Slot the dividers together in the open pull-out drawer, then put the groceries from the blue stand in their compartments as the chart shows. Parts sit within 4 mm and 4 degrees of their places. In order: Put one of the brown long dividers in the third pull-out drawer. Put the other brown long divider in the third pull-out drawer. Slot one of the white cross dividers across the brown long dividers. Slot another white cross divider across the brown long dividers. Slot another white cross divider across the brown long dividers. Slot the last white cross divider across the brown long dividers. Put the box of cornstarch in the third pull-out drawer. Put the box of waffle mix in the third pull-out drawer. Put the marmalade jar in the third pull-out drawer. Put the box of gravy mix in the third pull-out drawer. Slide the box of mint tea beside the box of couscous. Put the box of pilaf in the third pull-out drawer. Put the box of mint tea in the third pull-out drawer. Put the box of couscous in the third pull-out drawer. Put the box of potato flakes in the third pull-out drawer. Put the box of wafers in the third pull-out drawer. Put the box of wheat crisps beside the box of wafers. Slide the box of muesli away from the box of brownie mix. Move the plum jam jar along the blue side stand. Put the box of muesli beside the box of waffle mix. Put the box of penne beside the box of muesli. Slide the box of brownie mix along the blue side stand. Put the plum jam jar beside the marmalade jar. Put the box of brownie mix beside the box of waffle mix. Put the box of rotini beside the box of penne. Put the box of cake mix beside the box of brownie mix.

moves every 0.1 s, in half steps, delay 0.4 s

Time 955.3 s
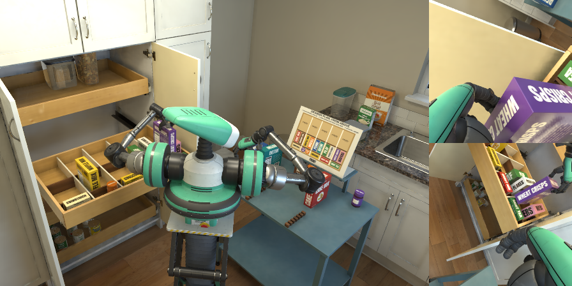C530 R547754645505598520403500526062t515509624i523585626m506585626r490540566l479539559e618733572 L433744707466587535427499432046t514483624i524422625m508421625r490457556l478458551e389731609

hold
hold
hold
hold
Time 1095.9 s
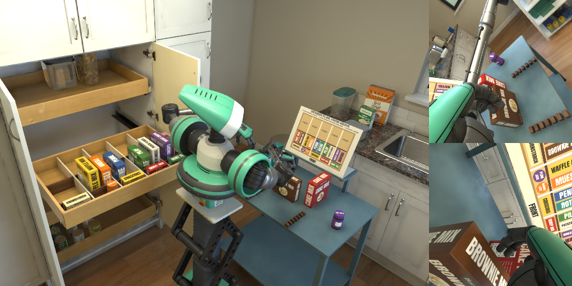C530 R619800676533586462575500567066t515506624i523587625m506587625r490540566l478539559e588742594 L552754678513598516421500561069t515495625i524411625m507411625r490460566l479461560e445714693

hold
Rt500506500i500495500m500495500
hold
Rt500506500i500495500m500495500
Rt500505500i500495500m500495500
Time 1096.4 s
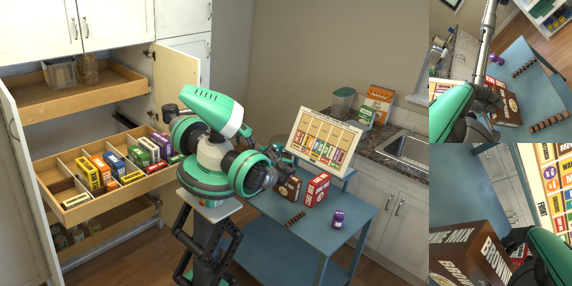C530 R619804676533587462575500567066t515506624i523587625m506587625r490540566l478539559e588742595 L552753678513598516421500561069t515495625i524411625m507411625r490460566l479461560e445714693

Rt500504500i500495500m500495500
Rt500499500i500495500m500495500
Rt500506500i500497500m500497500
Rt502524496i499489499m500490498r500501498l501500499
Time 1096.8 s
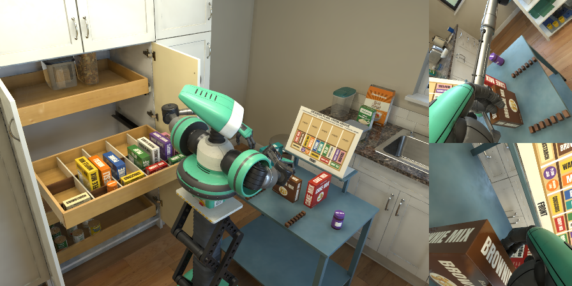C530 R619804676533587462575500567054t515513624i523581625m506581625r490540566l478539559e588742595 L552754678513598516421500561069t515495625i524411625m507411625r490460566l479461560e445714693

Rt503540489i499482497m499483495r500500497l501500497
Rt504544485i498479495m499480493
Rt504544485i498476495m499478493r500500497l501500497
Ri498476494m499477493r500500497
Rl500500498
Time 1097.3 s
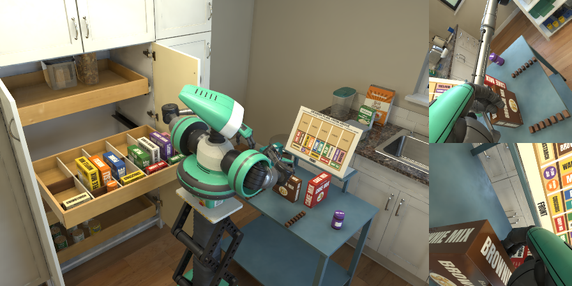C530 R619804676533587462575500567049t515515624i523578626m507578625r490540565l479539558e588742595 L552754678513598516421500561069t515495625i524411625m507411625r490460566l479461560e445714693

Rr500500497l500500498
hold
Rm500478493r499501497l500501498
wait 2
R500488500t504544484r500501499l500501499
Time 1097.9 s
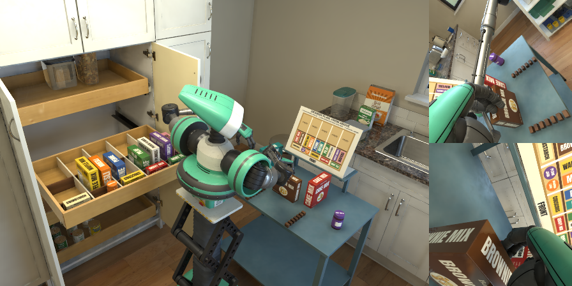C530 R619804676533587462575501567047t515516624i523577625m506577625r491540559l479540553e588742595 L552754678513598516421500561069t515495625i524411625m507411625r490460566l479461560e445714693

R500464500e518478498
R500436500e530464498
R500412500r500501499l500501499
R496396500
R498390500
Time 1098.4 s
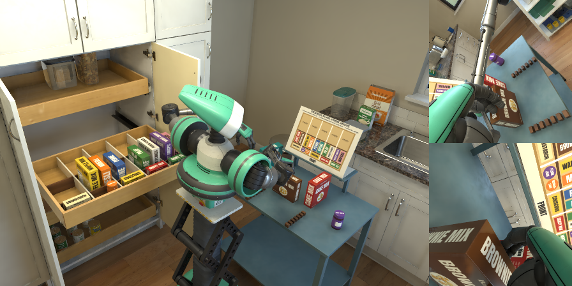C530 R619804676533587462575501566047t515516624i524578625m507578625r490541557l478541552e588742595 L552754678513598516421500561069t515495625i524411625m507411625r490460566l479461560e445714693

R497392494500498500500
R498394486500492500500
R498406470500482500500e549466461
R498428451498472500500
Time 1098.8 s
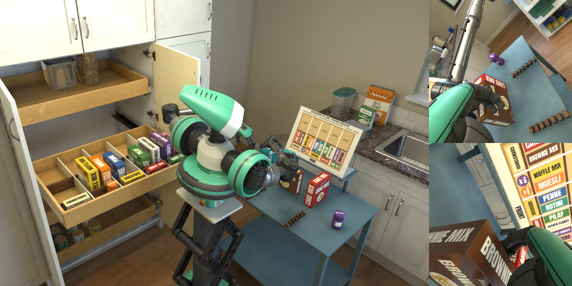C530 R619783677533587463575500567047t515516624i524578625m507578625r490542556l478542551e595733593 L552754678513598516421500561069t515495625i524411625m507411625r490460566l479461560e445714693

R496450435498466500500
R496464431500464500500
R494470431500462500500
R494472433498462500500
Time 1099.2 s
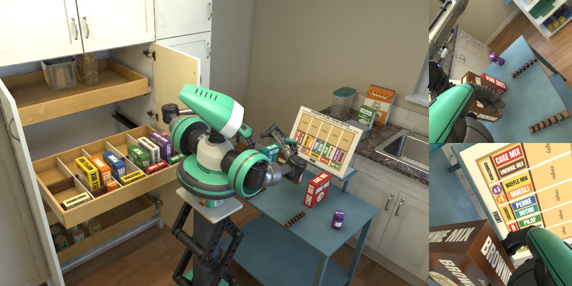C530 R619766671537587467566500575047t515516624i524578625m507578625r490542556l478542551e604727586 L552754679513598516421500561069t515495625i524411625m507411625r490460566l479461560e445714693

R494472433498462500500
R496472433498462500500
R496472433500462500500
R496472433500462500500
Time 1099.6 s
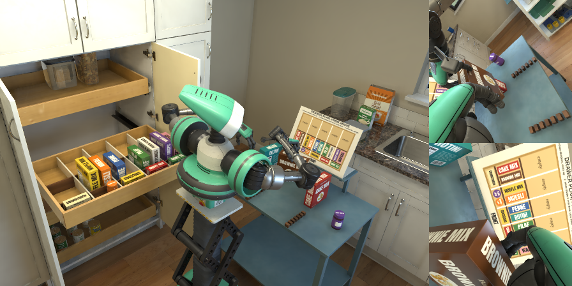C530 R618759658545587478544500590047t515516624i524578625m507578625r490542556l478542551e614727567 L552754678513598516421500561069t515495625i524411625m507411625r490460566l479461560e445714693

R496472431500462502500
R496472431498462502500
R496472433498462500500
R496472435500462500500
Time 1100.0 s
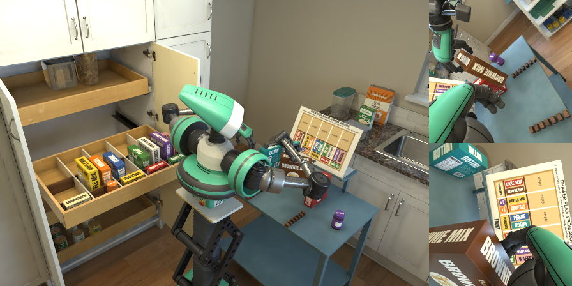C530 R617755647549586489522500597047t515516624i524578625m507578625r490542556l478542551e618726552 L552754678513598516421500561069t515495625i524411625m507411625r490460566l479461560e445714693

R497476443500466502500
R497480455500474502500
R497486471500484500500
R499492488500492500500
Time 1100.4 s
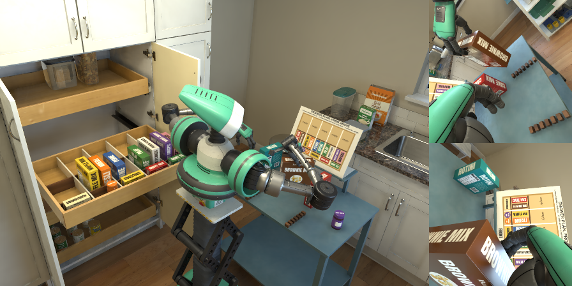C530 R616750633550586502496500600047t515516624i524578625m507578625r490542556l478542551e618722531 L552754678513598516421500561069t515495625i524411625m507411625r490460566l479461560e445714693

R498496498
hold
hold
hold
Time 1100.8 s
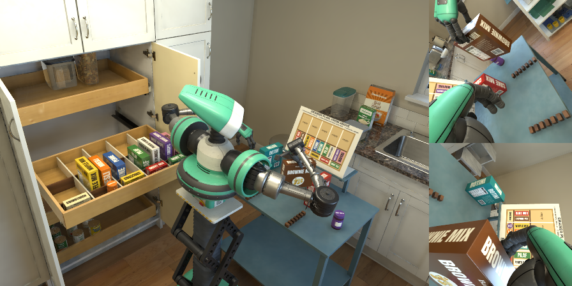C530 R616747625549586510479500598047t515516624i524578625m507578625r490542556l478542551e615718516 L552753678513598516421500561069t515495625i524411625m507411625r490460566l479461560e445714693

hold
hold
R498498500
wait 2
R498496498
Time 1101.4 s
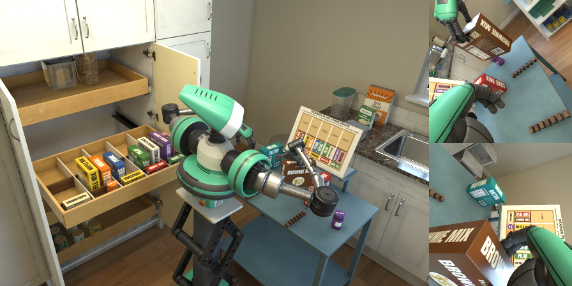C530 R616747625549587510479500598047t515516624i524578625m507578625r490542556l478542551e615718516 L552754678513598516421500561069t515495625i524411625m507411625r490460566l479461560e445714693

hold
B502494495
B505483487
B509470477
B512459469
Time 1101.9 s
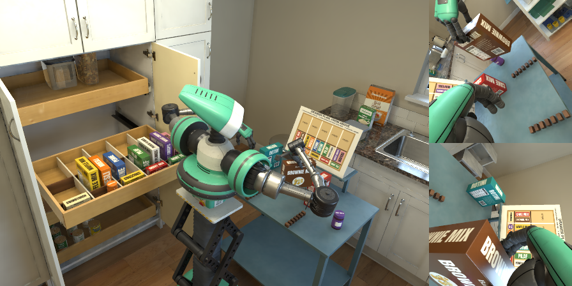C530 R616747625549587510479500598047t515516624i524578625m507578625r490542556l478542551e615718516 L552754678513598516421500561069t515495625i524411625m507411625r490460566l479461560e445714693

B515449461
B517442455
B518437451
B518435450
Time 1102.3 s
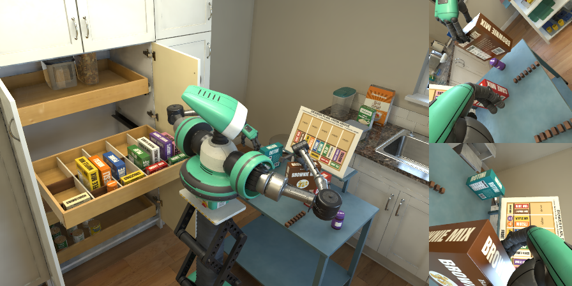C530 R623746617550586508484500599047t516516624i524578625m507578625r490542556l478542551e618718509 L562754673514598515424501565069t515495625i524411625m507411625r490460566l479461560e454714691

B518436451
B517439453
B516445458
B514453464
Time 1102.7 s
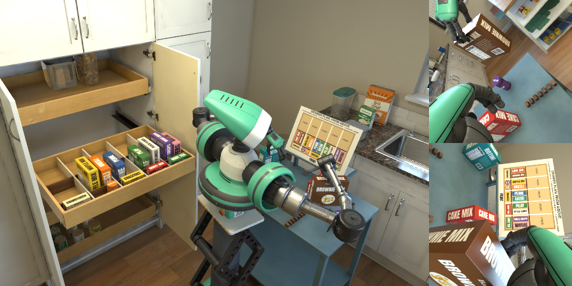C530 R650747587550587502497500600047t516516624i524578625m507578625r490542556l478542551e628718483 L596754650515598514433500574069t515495625i524411625m507411625r490460566l479461560e488714684

B511464472
B507476481
B503489492
hold
